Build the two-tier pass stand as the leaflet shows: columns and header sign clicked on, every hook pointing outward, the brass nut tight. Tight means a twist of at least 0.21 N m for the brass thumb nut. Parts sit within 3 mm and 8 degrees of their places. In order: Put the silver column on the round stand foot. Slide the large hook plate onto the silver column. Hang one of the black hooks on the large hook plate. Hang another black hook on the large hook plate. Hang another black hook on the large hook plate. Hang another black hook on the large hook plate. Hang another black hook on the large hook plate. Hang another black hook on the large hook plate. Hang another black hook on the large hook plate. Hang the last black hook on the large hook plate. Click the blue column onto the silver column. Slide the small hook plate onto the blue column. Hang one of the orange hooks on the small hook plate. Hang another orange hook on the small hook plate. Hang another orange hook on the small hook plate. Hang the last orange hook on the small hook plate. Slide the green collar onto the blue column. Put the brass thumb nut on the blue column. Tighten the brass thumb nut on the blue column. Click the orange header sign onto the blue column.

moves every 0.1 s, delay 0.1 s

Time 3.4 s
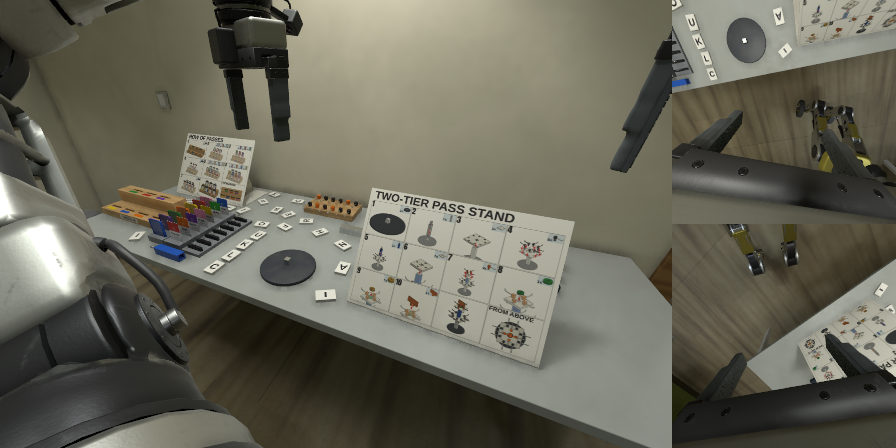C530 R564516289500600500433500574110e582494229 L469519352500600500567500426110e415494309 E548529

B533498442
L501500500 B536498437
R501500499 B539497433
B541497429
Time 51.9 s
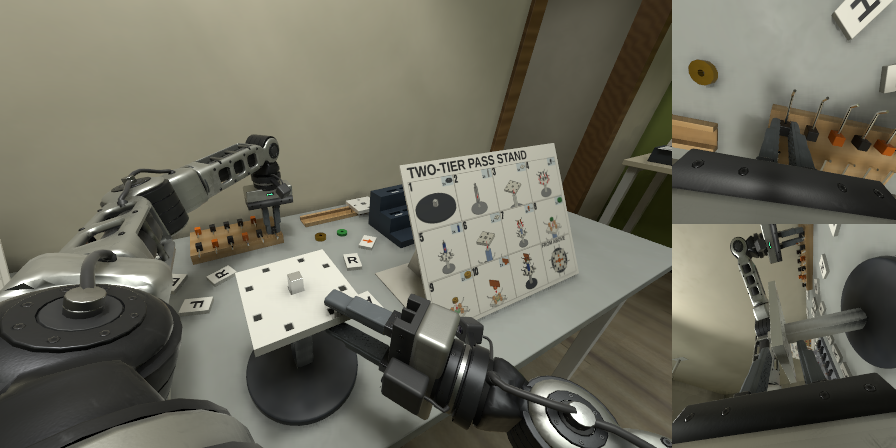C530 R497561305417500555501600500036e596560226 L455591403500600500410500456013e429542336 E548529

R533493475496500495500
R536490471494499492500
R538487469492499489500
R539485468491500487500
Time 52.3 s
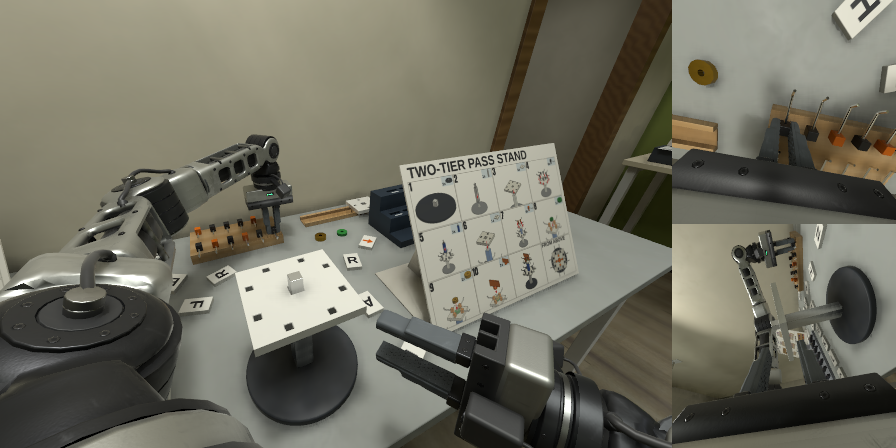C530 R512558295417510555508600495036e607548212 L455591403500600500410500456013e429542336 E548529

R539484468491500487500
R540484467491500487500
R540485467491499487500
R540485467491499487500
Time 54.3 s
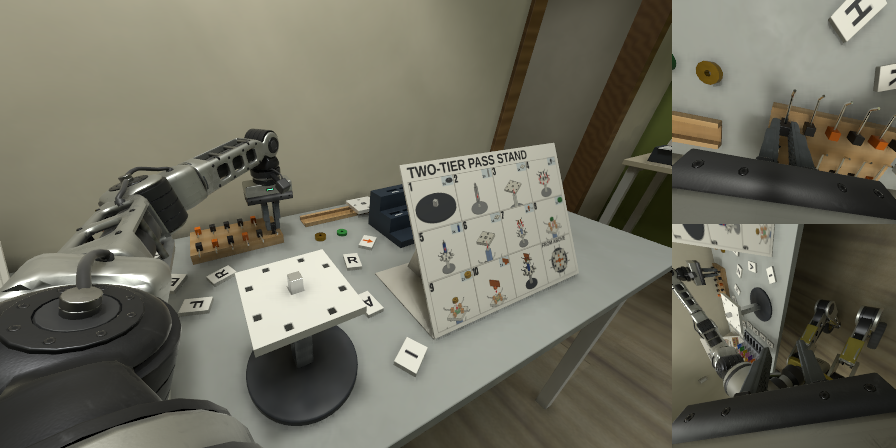C530 R564538252441571539559571461036e603514160 L455587402501600501410501456013e428541335 E548529

L505465476514494485500
L508464468516488480500e443467450
L510464462514481476500
L512465460510476474500
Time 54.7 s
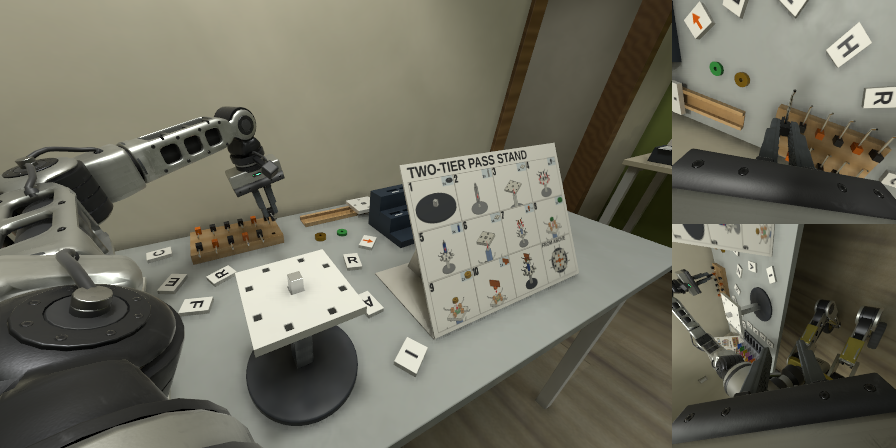C530 R564538252441571539559571461036e604514160 L458571393519596522418528451013e409531321 E548529

L514465459505474474500
L517467459499474477500
L519470458494475481500
L521475456489476486500
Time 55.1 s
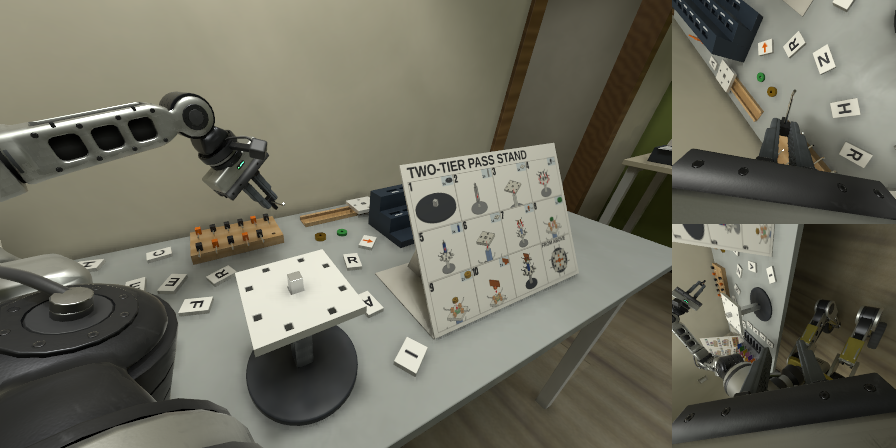C530 R564538252441571539559571461036e604514161 L464557376539582542456557430013e396523299 E548529

L523479455485476490500
L525484454483477495500
L526488454481478499500
L527493455480480503500
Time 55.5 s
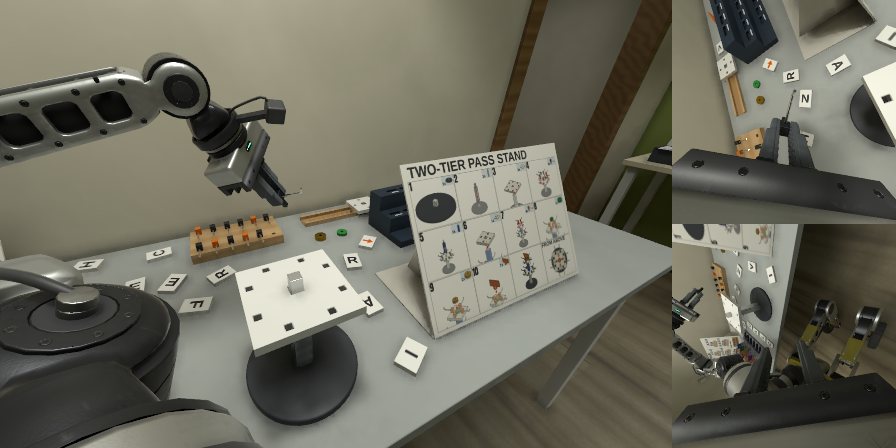C530 R563538252441571539559571461036e604514160 L474547356537584540493546411013e395518295 E548529

L527496456481481505500e526499547
L522498463485484505500e528505546
L517500472488488505500e526504537
L514501476489490504500e521491521
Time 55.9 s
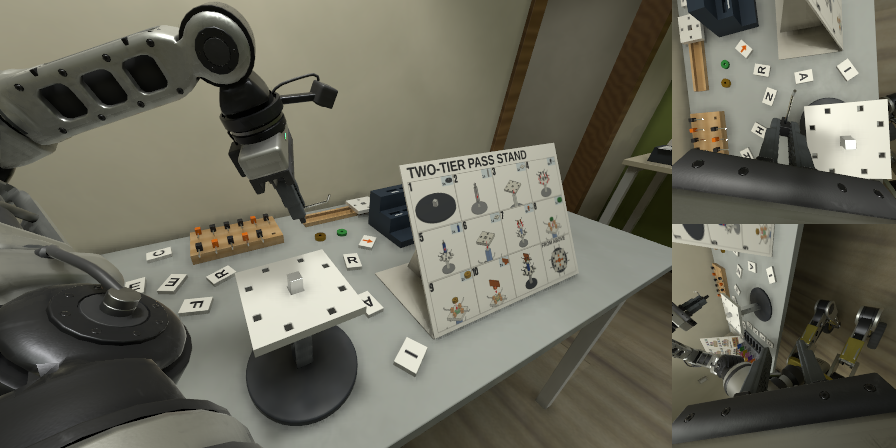C530 R563538252441571539559571461036e603514160 L484545338522594526517523404013e405516312 E548529

L514501477490491504500e517471504
L519501471490489506500
L525504462487487508500
L525509463487487508500
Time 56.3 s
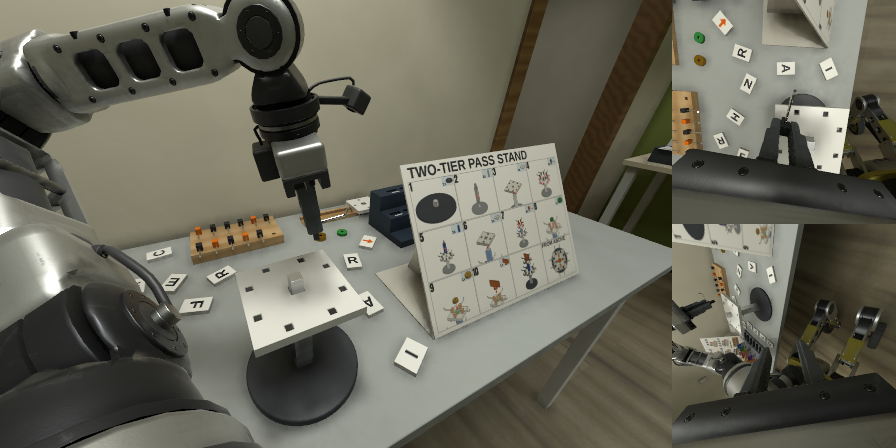C530 R564538252441571539559571461036e604514160 L491545327511598514530510405013e414504315 E548529

L519513471490490506500
L511513483494494503500
L505511493497497501500
L502507498
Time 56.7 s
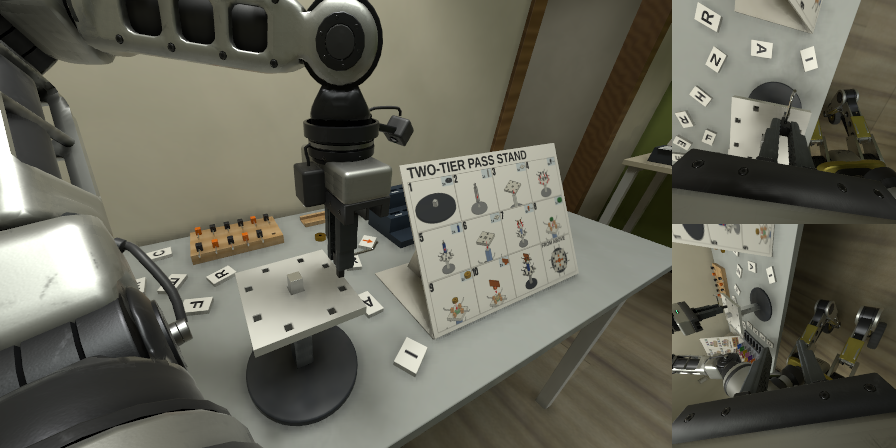C530 R563538252441571539559571461036e603514160 L499550314500600501543501410013e427488313 E548529

L500503500
hold
hold
hold
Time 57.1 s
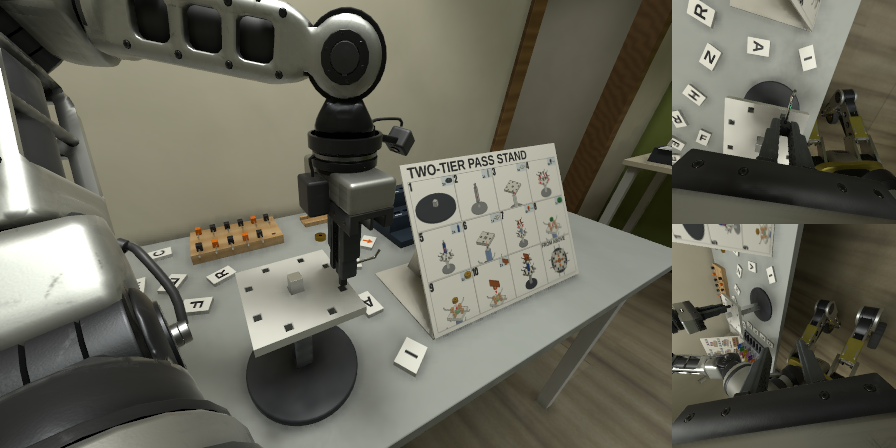C530 R564538252441571539559571461036e604514160 L500552314500600500544500410013e428488314 E548529

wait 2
L500501501501500499500
L500502501501500498500
L500504501
L500506500
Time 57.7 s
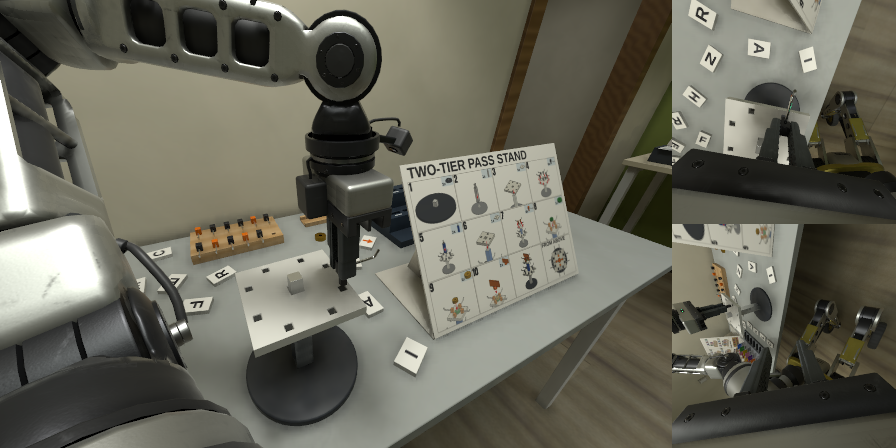C530 R564538252441571539559571461036e604514160 L500552314502600501544500410013e427488314 E548529

L500507500
L500507500
L500505500
L500502500
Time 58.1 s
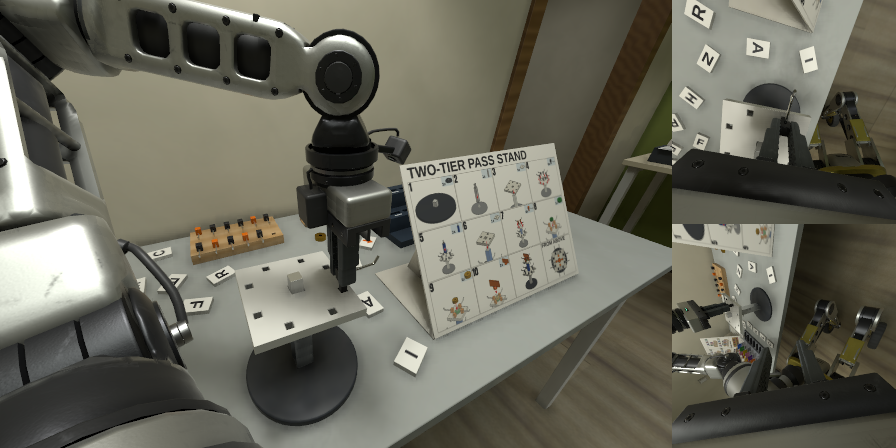C530 R564538252441571539559571461036e604514160 L500555314502600501544500410013e427489315 E548529

hold
hold
hold
L500505500
L500509500
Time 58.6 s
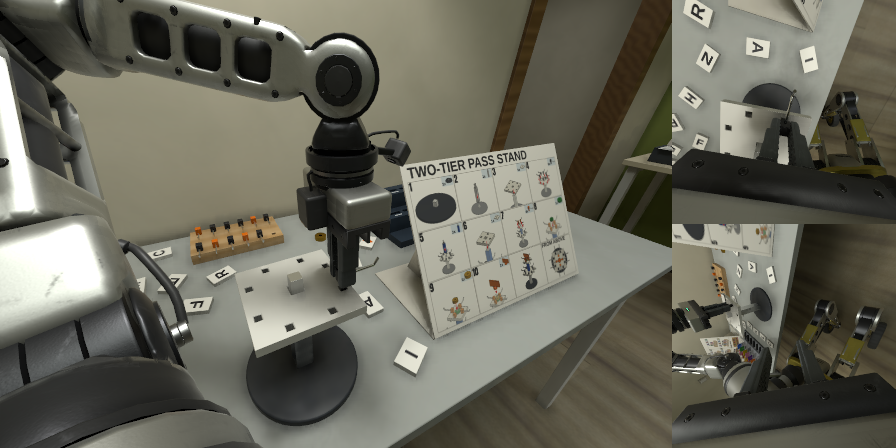C530 R564538252441571539559571461036e604514160 L500556314502600501544500410013e428489315 E548529

L500509500
L500505500
L500502500
hold
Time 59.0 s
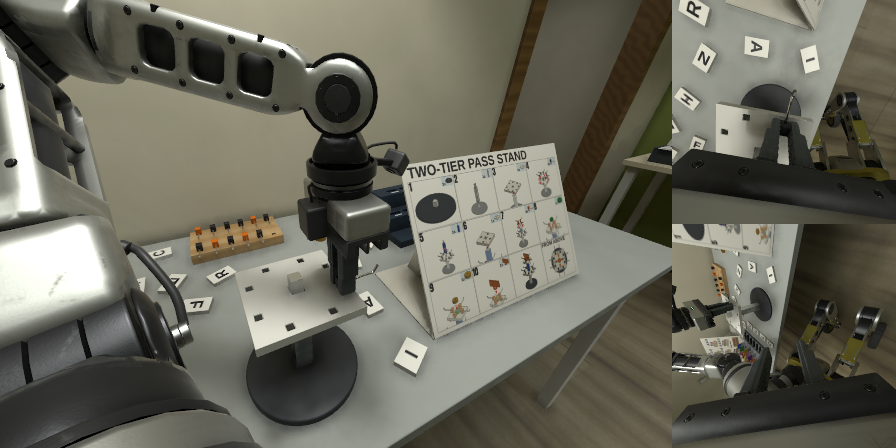C530 R564538252441571539559571461036e604514160 L500559314502600501544500410013e428490316 E548529

hold
L500501500500500500514
L500501500500500500513
hold
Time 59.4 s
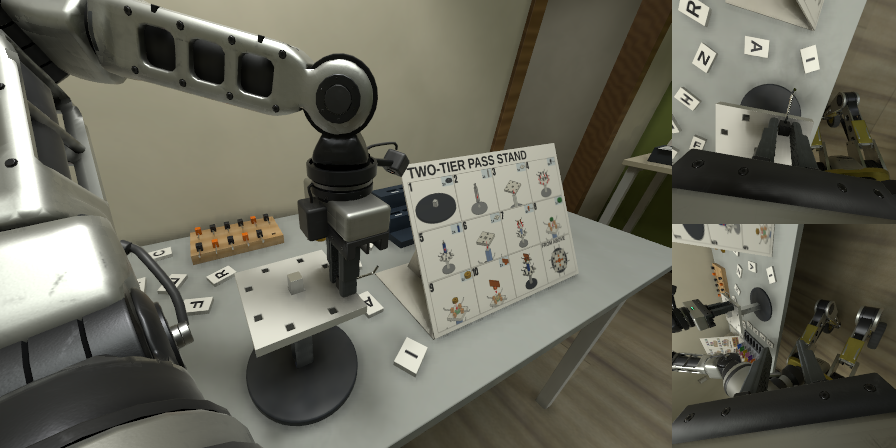C530 R564538252441571539559571461036e604514160 L500559314502600501544500410027e428490316 E548529

hold
hold
hold
L500494500
L500488501501499500500
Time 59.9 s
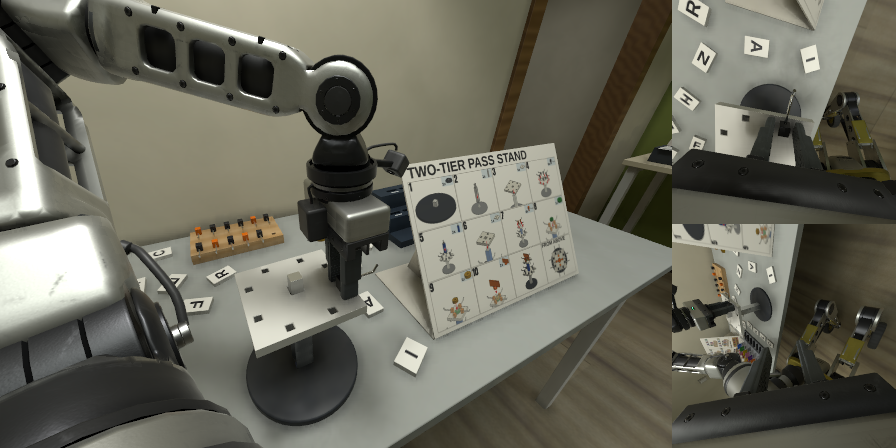C530 R564538252441571539559571461036e604514160 L500559314502600501544500410026e428490316 E548529

L497484508501497500500
L492483516501494500500
L485487529502489500500
L480493540503484501500
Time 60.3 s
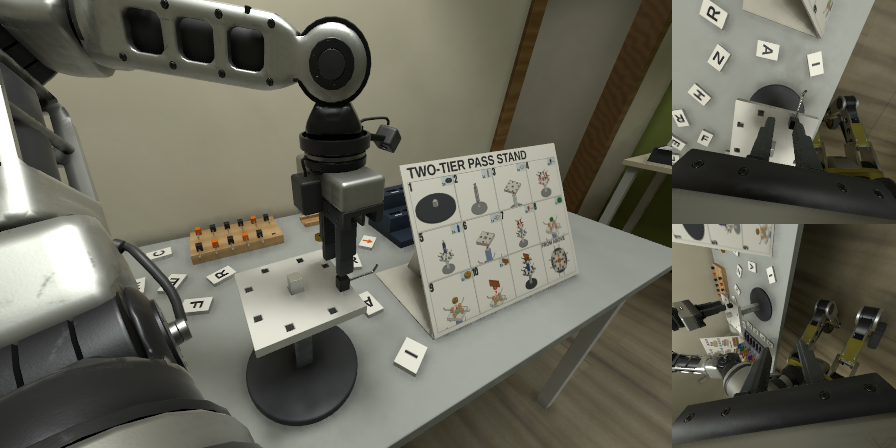C530 R564538252441571539559571461036e604514160 L497552319502600502550501414026e425490314 E548529

L477498547503482502500
L475500550504481502500
L474500551505480501500
L474500552505480501500e495504498
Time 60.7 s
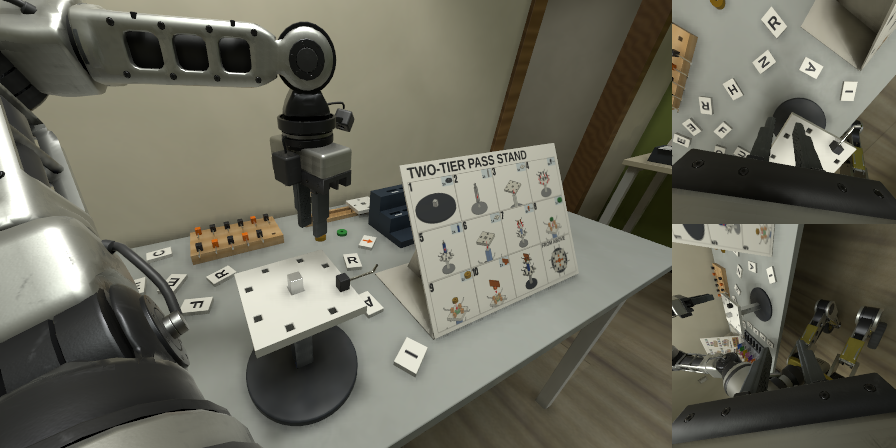C530 R564538252441571539559571461036e603514160 L487551339499600507572506430026e419496314 E548529

L475500552505480501500e500500499
L475500551505480501500e502500502
L474500551505481500500e503501504
L474500552506481500500
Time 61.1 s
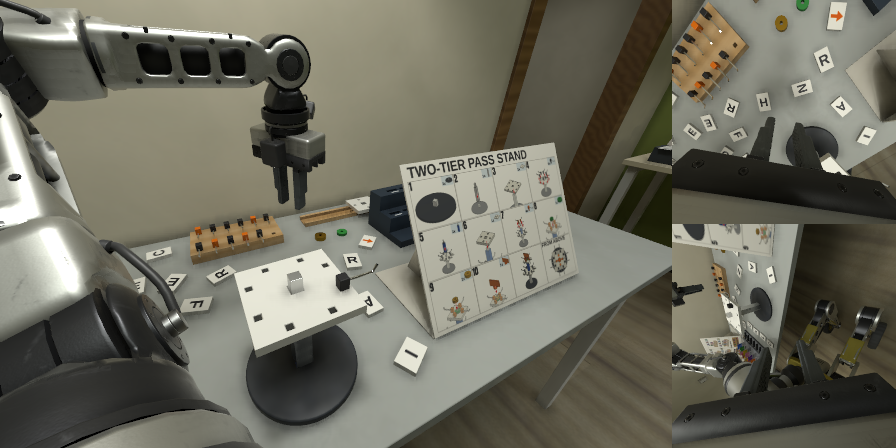C530 R564538252441571539559571461036e603514160 L476551361496599512589510455026e418497314 E548529

L475500552506480500500
L475502551506480499500
L476507550506481499500
L477513548506481499500
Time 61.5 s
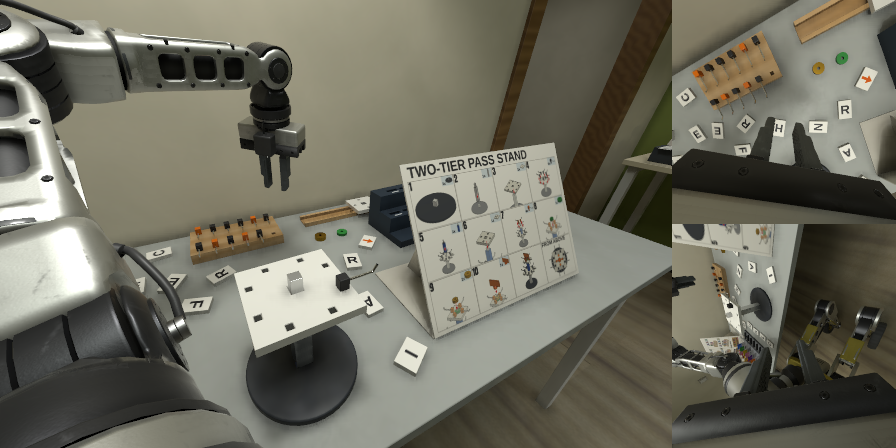C530 R564538252441571539559571461036e603514160 L465551383492598518598511483026e421499318 E548529

L479521545507481499500
L479529542507481498500
L480534541507481497500e513513516
L481535541507481497500
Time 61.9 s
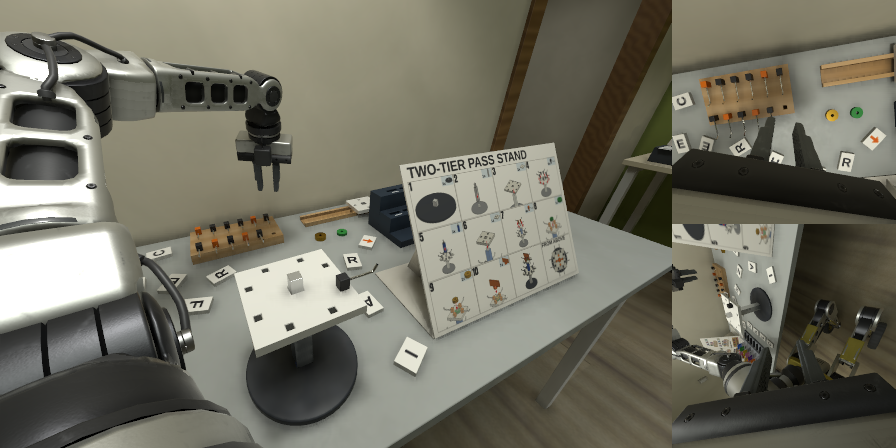C530 R564538252441571539559571461036e604514160 L455561401489597523599508512026e426503325 E548529

L482535540507482498500
L482535538507483497500
L486533531506486497500
L490530522505490498500
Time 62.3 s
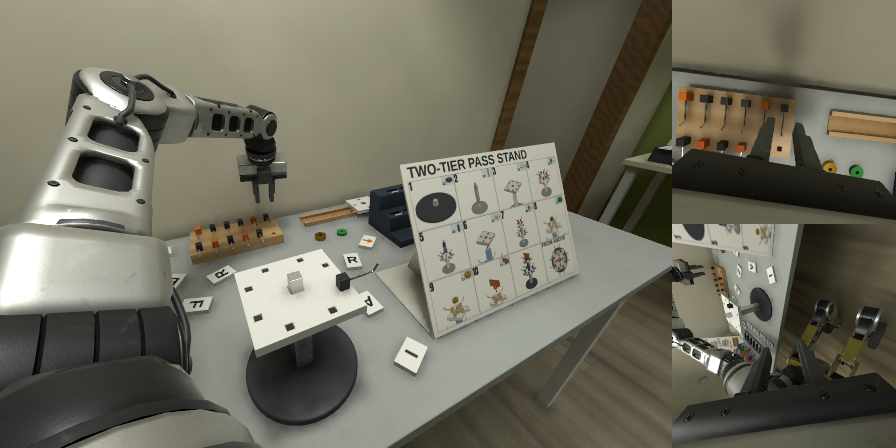C530 R564538252441571539559571461036e603514160 L447576417486595528593502538026e434511333 E548529

L495522513503494499500
L499515506
L501507502
hold
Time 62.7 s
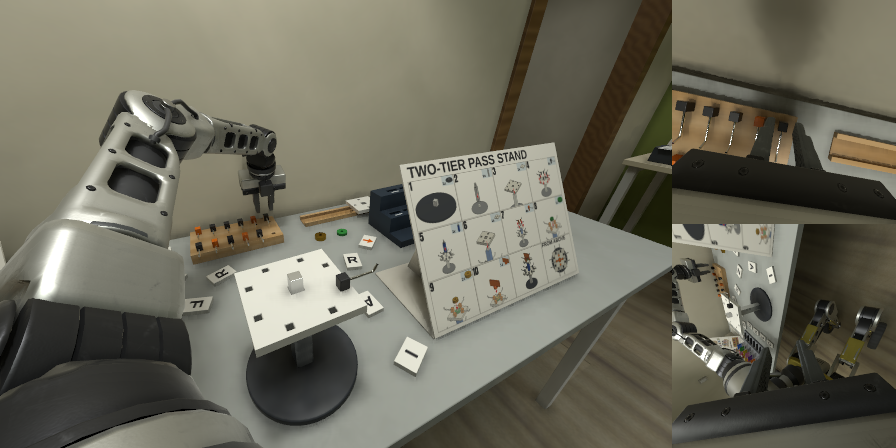C530 R564538252441571539559571461036e603514160 L445585422485594530589500545026e438517337 E548529

hold
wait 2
L500503500
L500507500
L500510500
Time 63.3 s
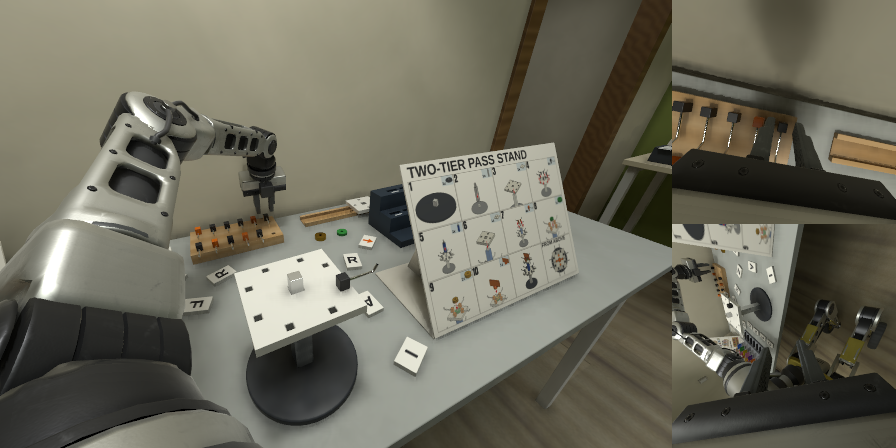C530 R564538252441571539559571461036e603514160 L445585422485594530590500545026e438517337 E548529

L501512500
L501511499
L500508499
L500504500
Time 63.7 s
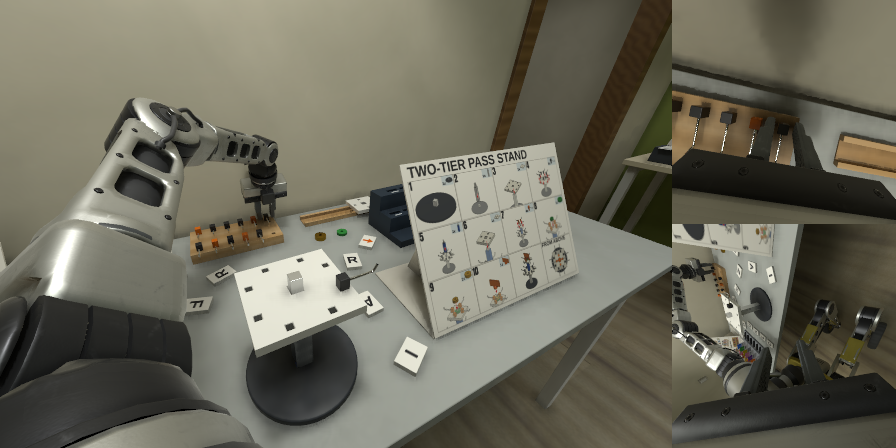C530 R564538252441571539559571461036e603514160 L445590422485594530589500545026e439519337 E548529

hold
hold
hold
L500500500500499500474
hold
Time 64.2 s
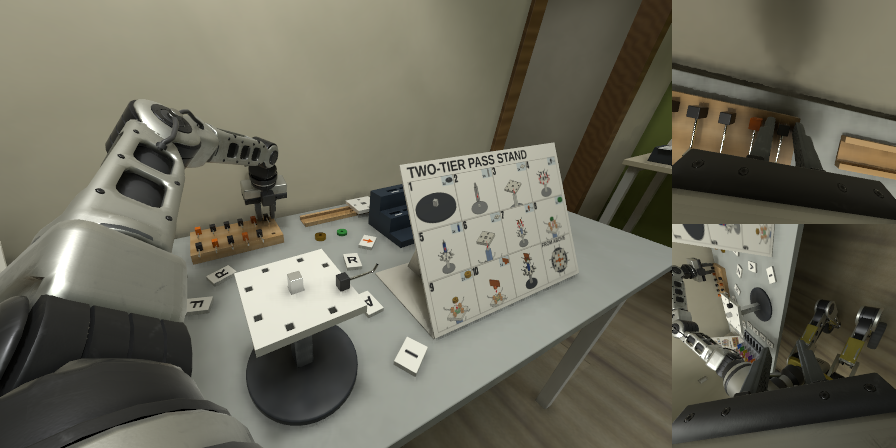C530 R564538252441571539559571461036e604514160 L445591422485594530589500545026e439519338 E548529

hold
hold
hold
hold
L500495500
